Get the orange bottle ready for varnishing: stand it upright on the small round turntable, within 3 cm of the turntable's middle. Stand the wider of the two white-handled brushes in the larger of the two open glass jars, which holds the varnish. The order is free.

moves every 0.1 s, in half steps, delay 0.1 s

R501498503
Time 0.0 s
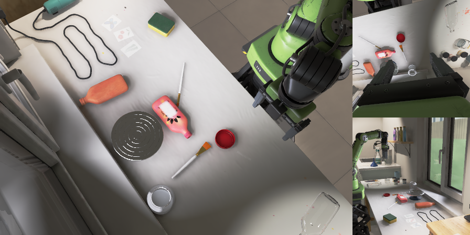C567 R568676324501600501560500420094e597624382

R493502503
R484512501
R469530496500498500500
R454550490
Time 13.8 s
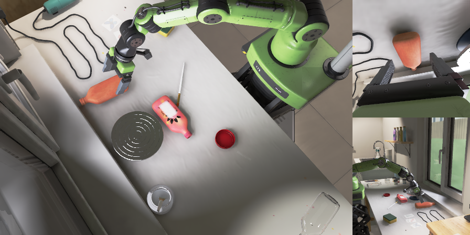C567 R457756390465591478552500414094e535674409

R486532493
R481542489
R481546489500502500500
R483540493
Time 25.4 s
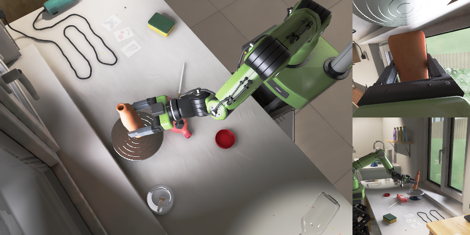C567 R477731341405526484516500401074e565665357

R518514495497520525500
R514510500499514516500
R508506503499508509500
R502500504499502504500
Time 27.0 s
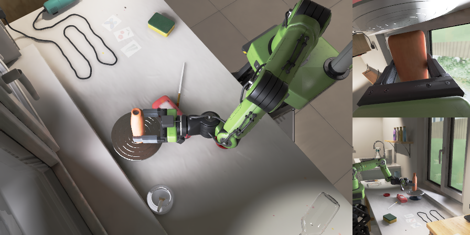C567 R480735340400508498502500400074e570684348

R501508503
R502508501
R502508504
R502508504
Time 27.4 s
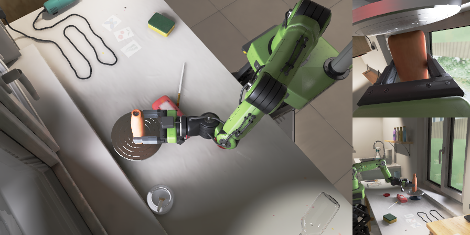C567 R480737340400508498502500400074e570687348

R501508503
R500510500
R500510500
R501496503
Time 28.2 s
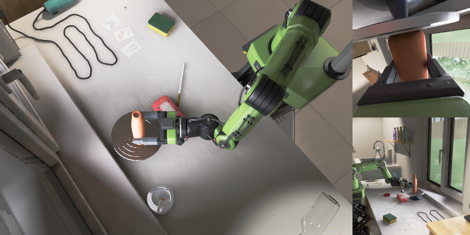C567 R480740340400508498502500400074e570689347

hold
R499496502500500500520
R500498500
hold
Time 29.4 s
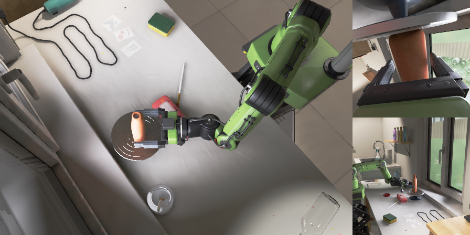C567 R481739340400508498502500400094e570688347

R547464503500498500500e550468476
R558452504500496500500e563458475
R564444505500492500500e571452478
R567436502500486500500e571446486
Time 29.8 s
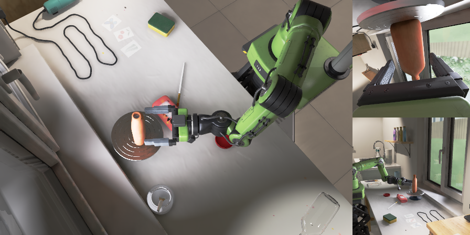C567 R491733340400508496504500400094e579682343

R562438499500484500500e568450489
R553444497499486502500e557458495
R540456498499488502500e539468500
R527472499500490500500
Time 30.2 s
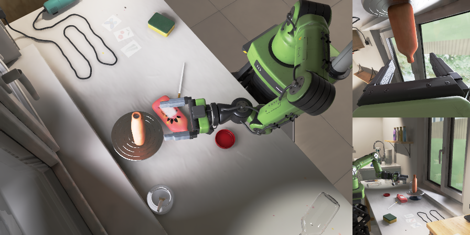C567 R505719339402508484516500401094e595669341

R514482500
R506492502
hold
hold
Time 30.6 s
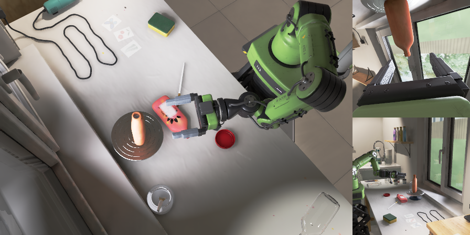C567 R508717339402508481519500402094e597668341

hold
hold
hold
hold
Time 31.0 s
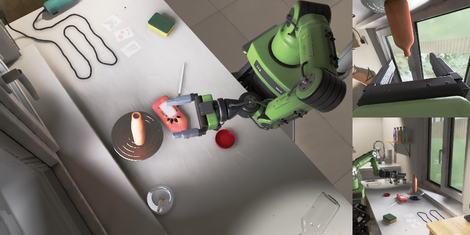C567 R508717339402508481519500402094e597668341

hold
hold
hold
hold
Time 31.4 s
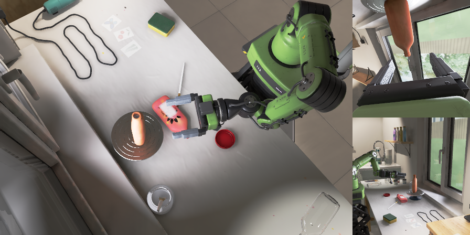C567 R508717339402508481519500402094e597668341

hold
hold
hold
hold
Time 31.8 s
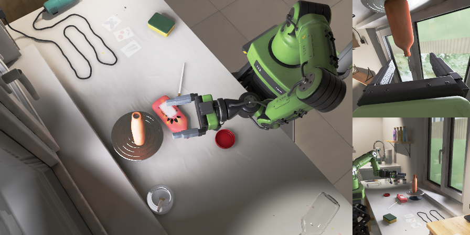C567 R508717339402508481519500402094e597668341

hold
hold
hold
hold
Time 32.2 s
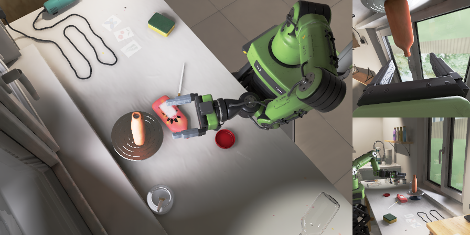C567 R508717339402508481519500402094e597668341

done
